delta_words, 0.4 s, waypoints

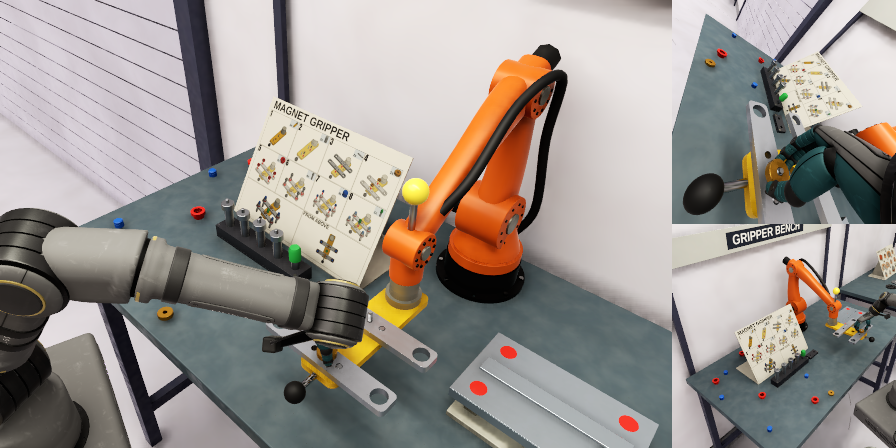R -6 616 518, 0 100 0, 1 0 100, 21, tips 11 22 104, 17 56 106, 4 55 104. Base. Camera 782, 1 60 80, 100 -1 0

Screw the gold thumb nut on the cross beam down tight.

R up 1 cw 29 close 15t506522493i499484494m500495498 B500500500
